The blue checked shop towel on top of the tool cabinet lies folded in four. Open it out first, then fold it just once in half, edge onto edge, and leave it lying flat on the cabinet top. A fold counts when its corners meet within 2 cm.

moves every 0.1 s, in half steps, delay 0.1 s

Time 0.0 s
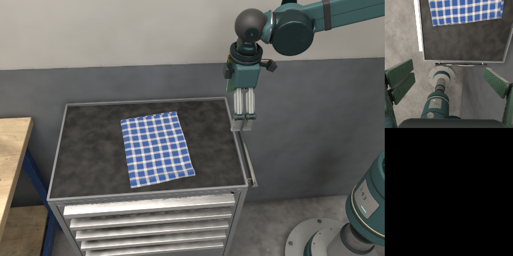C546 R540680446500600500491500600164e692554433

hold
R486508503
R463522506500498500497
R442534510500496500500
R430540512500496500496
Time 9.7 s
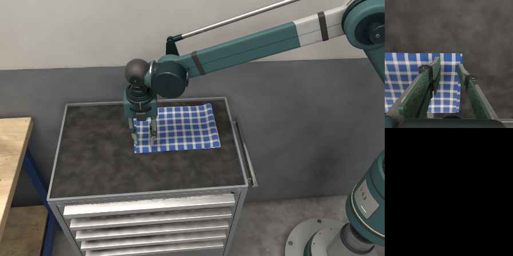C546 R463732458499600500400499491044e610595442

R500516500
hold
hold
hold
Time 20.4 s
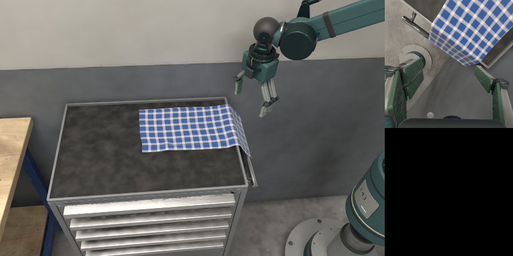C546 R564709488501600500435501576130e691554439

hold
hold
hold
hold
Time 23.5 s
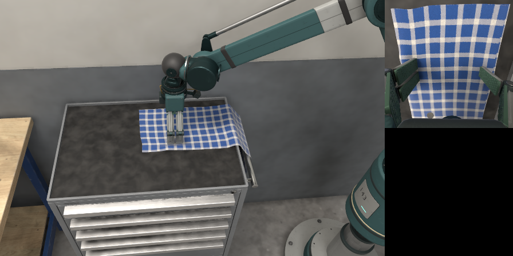C546 R490740481499600500491500600148e623585451

R500508500502498499500
R484508499
R465506498499500498500
R444506498
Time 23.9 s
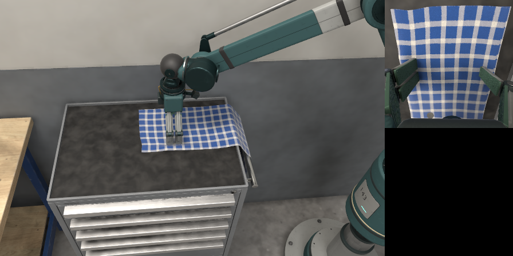C546 R488741481500600500490500600149e622585451

R431504493
R422504494
R420506494
R418506495
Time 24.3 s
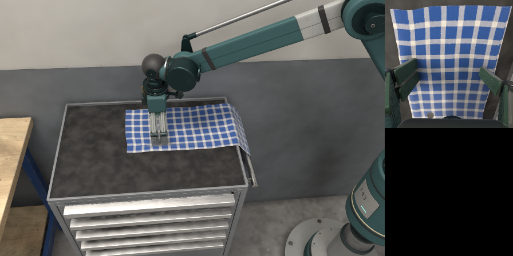C546 R471741479502600500491500600149e610596451

R418504494
R418506494
R419506493
R418506495
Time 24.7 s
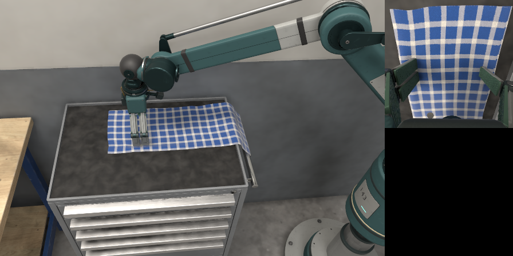C546 R455741478502600500491500600149e602605451

R418506495
R418506495
R418506494
R418506494
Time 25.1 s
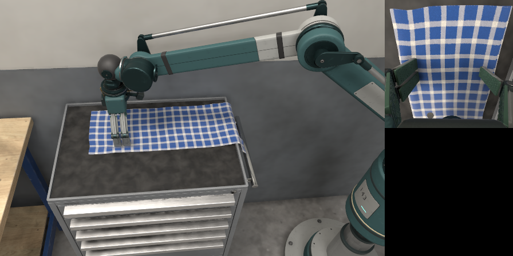C546 R438741477502600500491500600149e591620452

R419506493
R427506493
R435508496
R446506497
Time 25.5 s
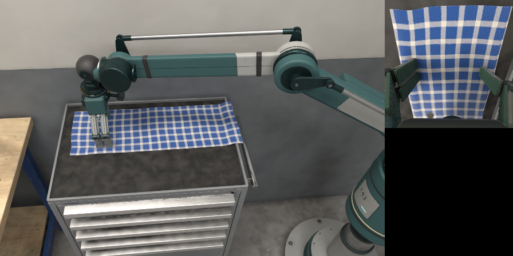C546 R420741476502600500491500600149e577646451

R461506498
R479506500
R491506500
hold
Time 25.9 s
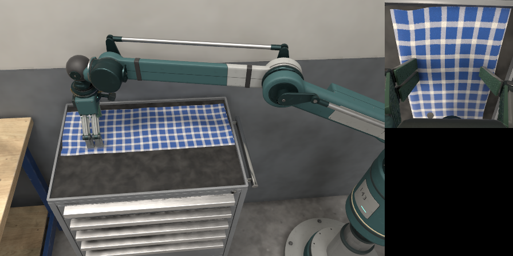C546 R415741475501600500490500600149e574655451

hold
R505480502
R513454502501500502497
R533438507
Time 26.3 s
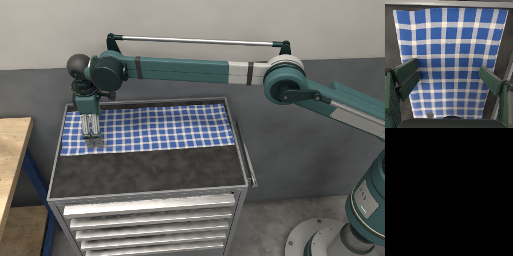C546 R416738475500600500490500600148e575652451

R549440511500500500475
R565452516
R571470515
R577480518499500498463
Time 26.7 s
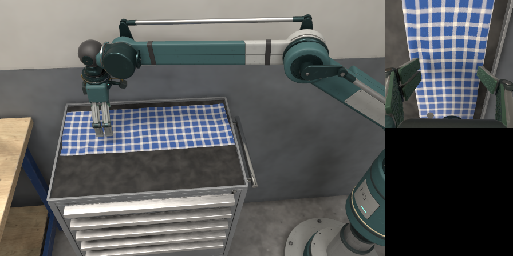C546 R429726478499600501490499600123e588625452

R585480521501500497500
R594480523501500497473
R603478525
R611478527500502496472
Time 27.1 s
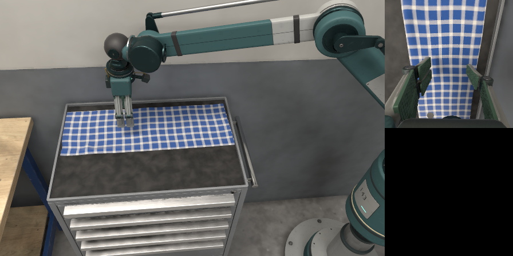C546 R450722483497600501490499600083e604603452

R613478526
R614480528500500496486
R614488533
R613496535502500495500
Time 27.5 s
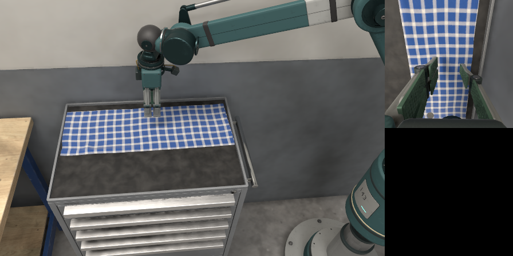C546 R472718489497600501491498600057e619589453

R611504539
R614508540499500494495
R612510541
R609510540
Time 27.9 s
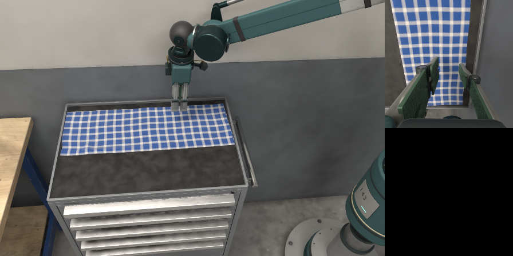C546 R500720498497600501491498600052e639574454

R603510536
R595510534502500495496
R581508530
R569506525
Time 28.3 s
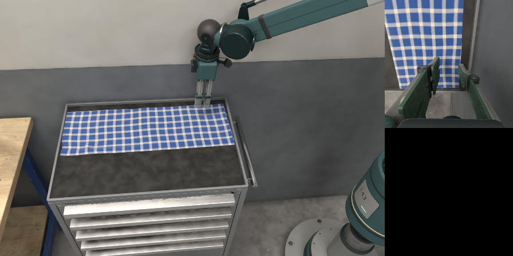C546 R520721505497600502490498600048e649569455

R554506521
R542504516
R523502510
hold
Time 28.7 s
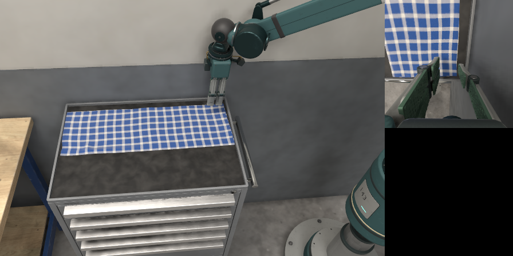C546 R531722509498600502490498600048e657566455

R498500501
hold
R500502500
R506516508
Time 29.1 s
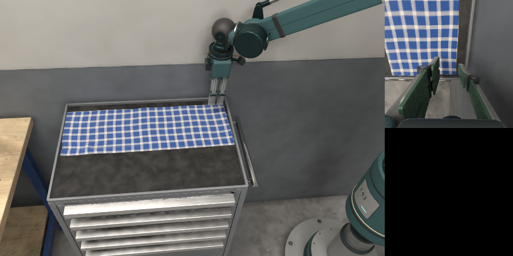C546 R531722509499600502490498600048e657566455

R514534518499502498500
R511546517
R505550509
R501542502
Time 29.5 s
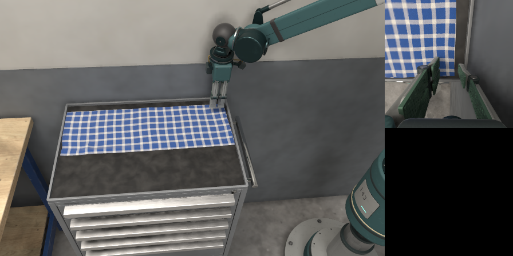C546 R533732512499600501491498600048e652568458

R500532500
R501516497
R500506500
hold
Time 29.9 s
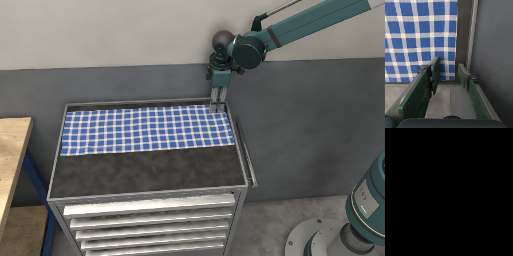C546 R533736512500600502491498600048e650570459

hold
R500504500500500500488
R500504500502498499475
R500504496
R500504491501500502463
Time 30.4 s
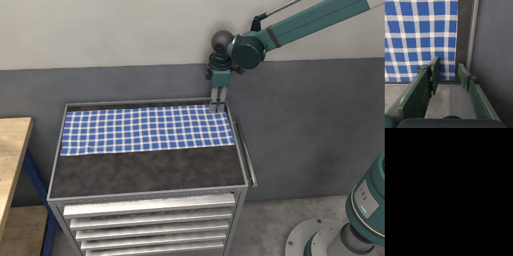C546 R533736511501600502490498600040e650570459

R502504490
R502502487500500500490
R501500486500500500494
R500502487500500500495
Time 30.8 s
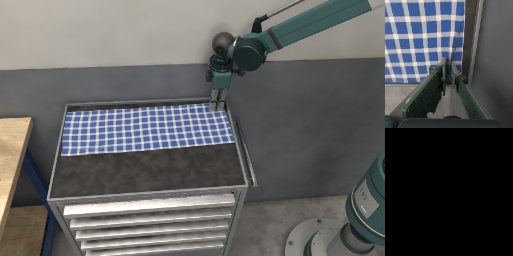C546 R534737509500600502491498600002e650569458

R502500487
R501500488
R502500490
hold
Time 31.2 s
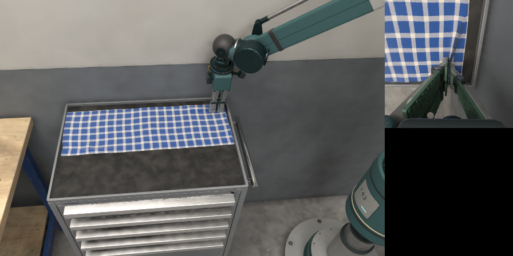C546 R534737506500600502491498600002e651569457

R501500497
hold
hold
hold
R501484497
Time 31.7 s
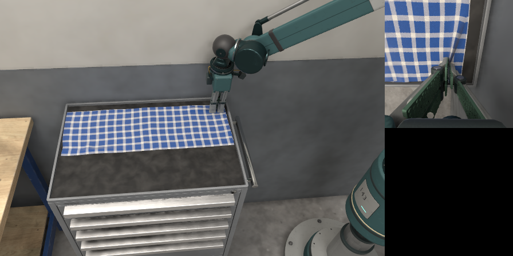C546 R534737506500600502491498600002e651569457

R500468496
R501456493
R501454493
R501456493
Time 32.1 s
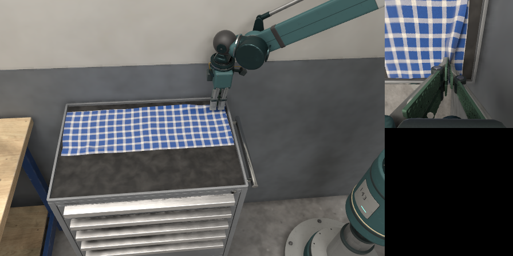C546 R534729505500600502491498600002e656566454

R500464496
R500482496
hold
R500500500
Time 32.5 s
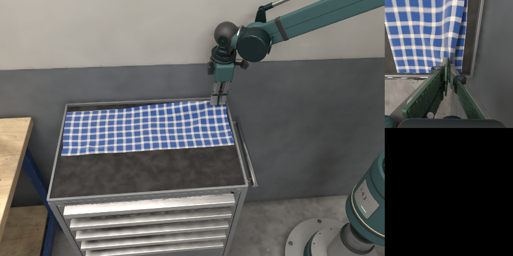C546 R534723503500600502491498600002e659565453

hold
hold
hold
hold
R500476487503500501500
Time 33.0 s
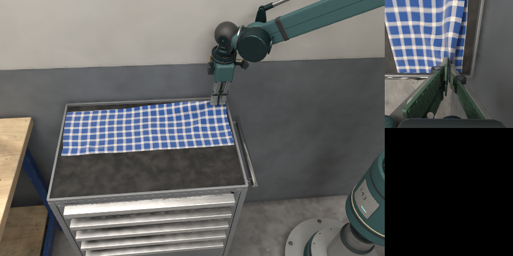C546 R534723504500600502491498600002e659565453

R501452472507500501500
R505434459510500502500
R503430451510500502500
R508426437512500501500
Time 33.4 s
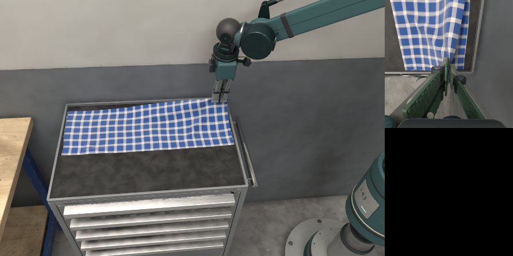C546 R535712497500600507491493599002e668560446

R507430427514500501500
R508438417514500501500
R509448409515500503500
R507460406517500502500
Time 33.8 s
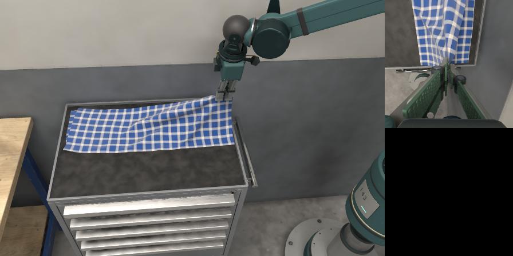C546 R536698483499599516491484598002e678557439

R509468401517500502500
R507480397516500501500
R510490395516500501500
R509504396516500501500
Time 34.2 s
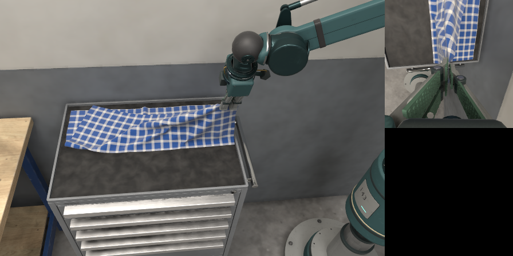C546 R538690458497595532491468594002e687555431

R510516398516500501500
R508528399514500501500
R510538402513500500500
R509550409512500501500
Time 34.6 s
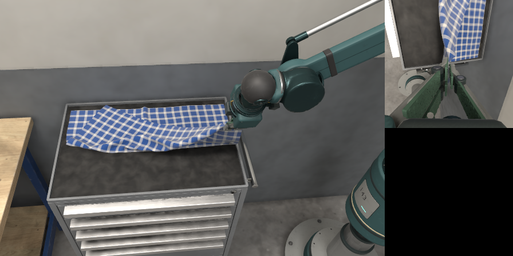C546 R541695436495589545492455589002e683556425

R504564414511500499500
R506574425511500499500
R504582435508502498500
R505584450504502498500
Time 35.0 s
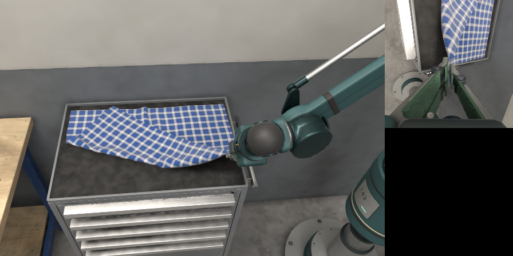C546 R542709418494583555492445583002e669560416

R503584462502500499500
R500574475
R501562484499502498500
R500548491
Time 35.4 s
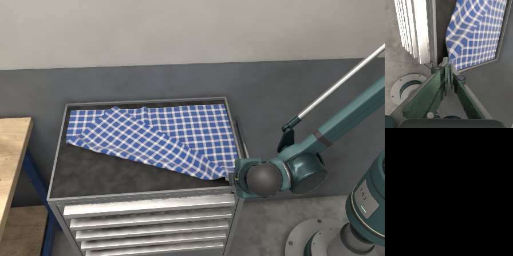C546 R543725411493581558493442581002e659564410

R501536493
R501518497
hold
hold
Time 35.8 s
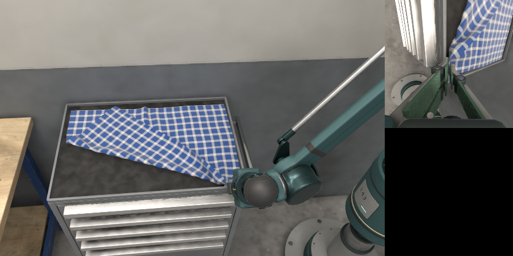C546 R543733409494581558493442581002e653567407

hold
hold
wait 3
R500500500500500500521
hold
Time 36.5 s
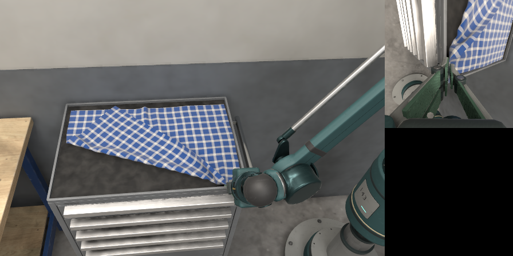C546 R543733409495582557493443582002e653567407

hold
hold
hold
hold
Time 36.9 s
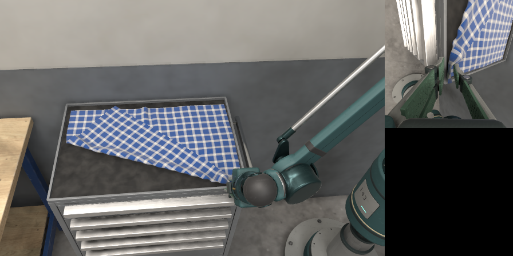C546 R543733409495582557493443582024e653567407

hold
hold
R500502500
R502510495502498499500
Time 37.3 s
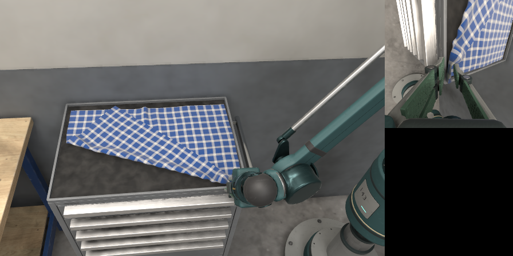C546 R543733409495582557493443582024e653567407

R501516488
R501510477
R502502470
R504498464
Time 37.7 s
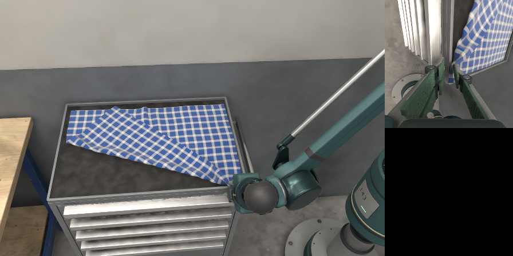C546 R543735406494581558492442581023e651568405

R504494464
R505474475
R501452488
R501434493
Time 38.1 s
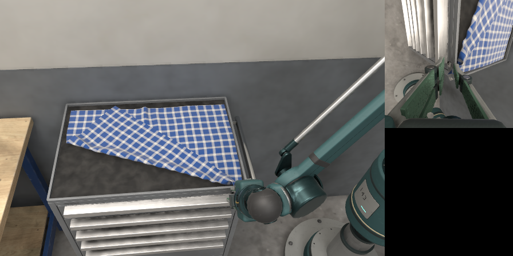C546 R544731399495581558492442581023e653568403

R494424497
R473426517498500501500
R446438540494500501504
R426466561488500499500
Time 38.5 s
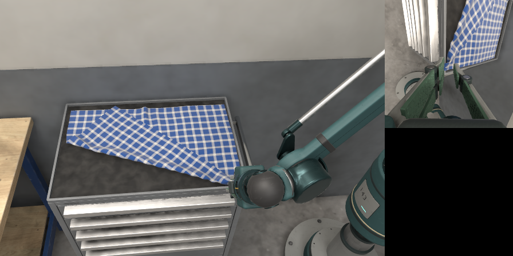C546 R540715401495583556492444582023e662564408

R415492574487500500506
R407506581488498502500
R409506580489498501505
R410504579488498502500
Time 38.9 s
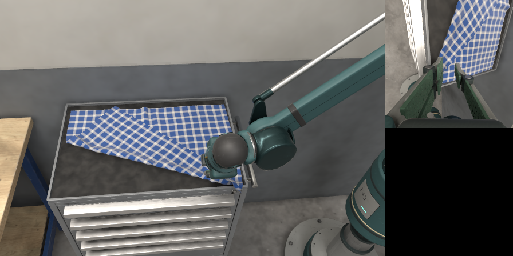C546 R521713416497588547491453588031e656565415

R408506578488498502500
R410506581488498502500
R409508580488498502504
R410504581488498504500
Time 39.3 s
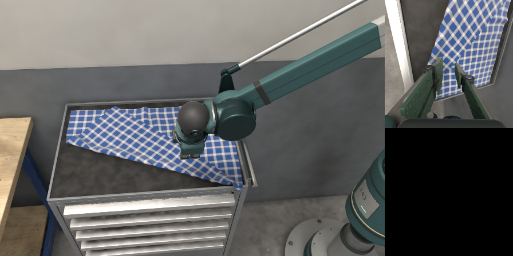C546 R501714433499593537491463592034e644570421

R409504580487498505500
R409506580487498505500
R409506580488500504505
R409508580488500502500
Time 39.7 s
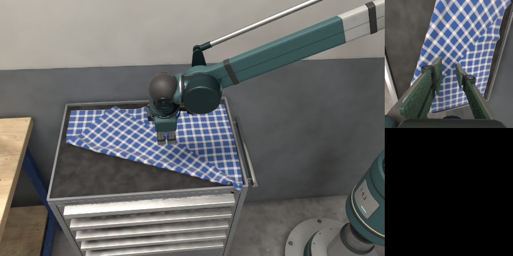C546 R479715452500597526491474596040e627580431

R410508581488498502500
R410506581488498504500
R409506580487500505504
R410508581487500505500
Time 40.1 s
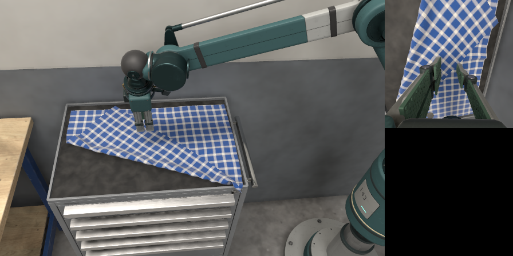C546 R462716467501599517491483598043e615590439

R411508581488498504500
R416506576488498504500
R421506569488500504503
R432508560491500505500
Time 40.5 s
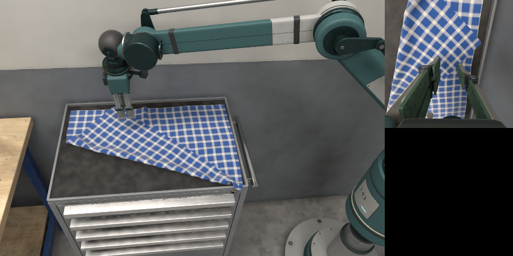C546 R441717485502600505490495599047e595614452

R442508553494500505500
R454504542494500505500
R463504533496500505500
R481502519
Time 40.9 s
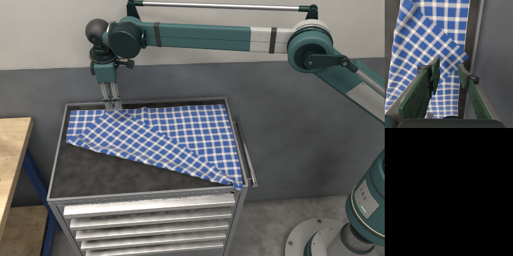C546 R430718495502600500491500600047e586630459

R493504508
hold
hold
hold
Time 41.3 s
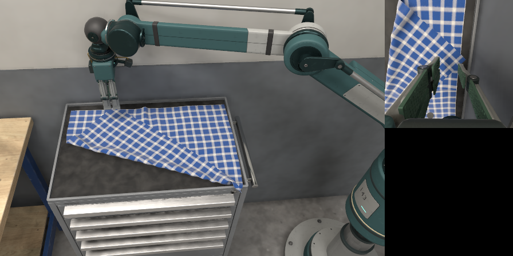C546 R430718496501600500491500600047e586630460

hold
R504506503500522500500
R508514507500544500500
R512518510501552502500
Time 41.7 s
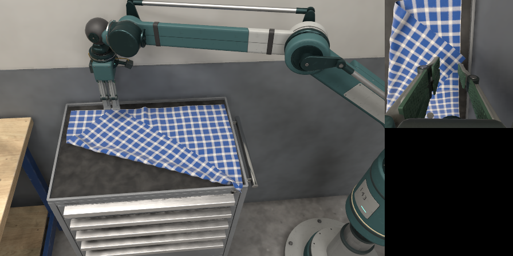C546 R430719496501600501502499600047e587629460

R512516510500552500500
R512514510500550500500
R510520511502550499500
R511522508502546499500
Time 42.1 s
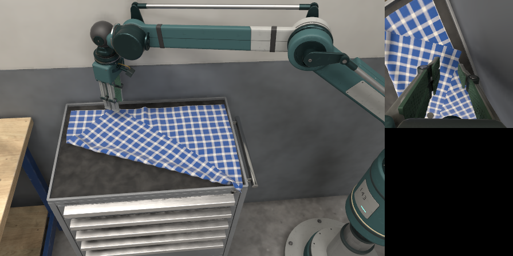C546 R433723498500600501546499589047e589626460

R506532508500540500500
R505540506500524500500
R504546503
R500542500
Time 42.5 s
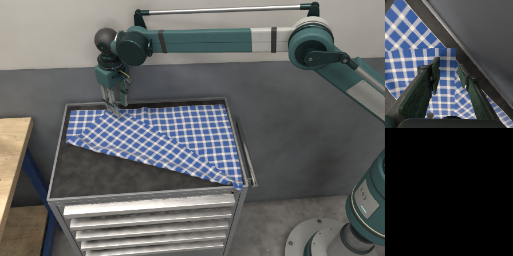C546 R434732499500600501562499578047e588627461

R500530500
R500516500
hold
hold
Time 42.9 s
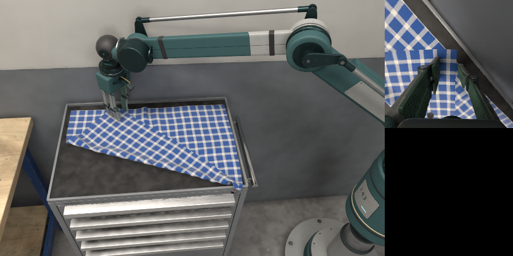C546 R434736499500600501562499579047e588628461

hold
hold
hold
R500502500501500497500
hold
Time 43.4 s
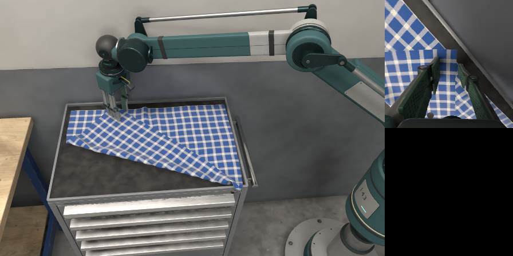C546 R434736499501600501562498579047e587629461

R500504500
hold
hold
R501504502499500498489
